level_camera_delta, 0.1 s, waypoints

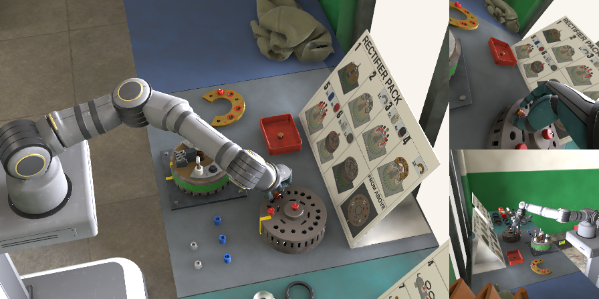R 93 1212 896, 0 100 0, 75 0 67, 12, tips 13 23 104, 13 57 105, 5 37 61. Base. Camera 1279, -2 76 65, 100 2 0

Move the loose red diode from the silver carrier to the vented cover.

R500500500500501500501t500500500i500500500m500500501 B500499500
